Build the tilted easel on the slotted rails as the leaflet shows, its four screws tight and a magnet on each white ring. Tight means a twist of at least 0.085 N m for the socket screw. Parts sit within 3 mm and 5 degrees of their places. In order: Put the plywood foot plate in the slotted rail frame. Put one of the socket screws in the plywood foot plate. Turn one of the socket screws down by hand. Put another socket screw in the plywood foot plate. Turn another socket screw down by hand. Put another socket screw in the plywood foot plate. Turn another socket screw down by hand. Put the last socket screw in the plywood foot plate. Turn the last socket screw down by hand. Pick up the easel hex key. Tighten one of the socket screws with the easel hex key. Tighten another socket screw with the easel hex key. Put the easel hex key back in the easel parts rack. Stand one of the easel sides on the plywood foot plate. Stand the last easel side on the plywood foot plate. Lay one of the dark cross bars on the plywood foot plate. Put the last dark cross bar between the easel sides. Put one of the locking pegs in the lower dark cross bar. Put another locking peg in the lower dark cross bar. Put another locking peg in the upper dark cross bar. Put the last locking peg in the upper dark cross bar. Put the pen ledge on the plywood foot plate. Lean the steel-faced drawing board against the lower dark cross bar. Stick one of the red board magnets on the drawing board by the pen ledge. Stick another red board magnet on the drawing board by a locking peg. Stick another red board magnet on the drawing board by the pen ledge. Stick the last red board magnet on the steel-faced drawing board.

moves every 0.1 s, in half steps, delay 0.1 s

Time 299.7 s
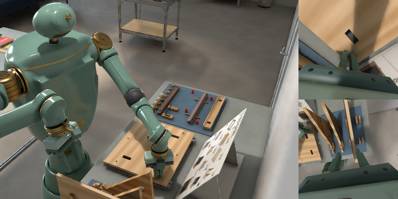C534 R445685425523597488460498408045e364655420 L515751475500600500599500516009e489699543

L498498501500500500507
hold
hold
hold
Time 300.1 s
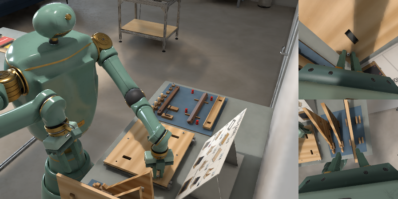C534 R444685425523597488460498408045e364655420 L515751475500600500599500516016e489699543

hold
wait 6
L500500500500486500500
L500500500500462500500
L500498500500444500500
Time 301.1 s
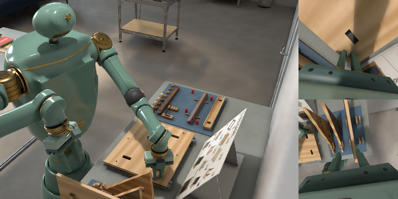C534 R444685425523597488460498408045e364655420 L515751475500600500598500519016e488699542

L498498501500438500500
L498498501500436500500
L500500500500438500500
L501500502500438500500
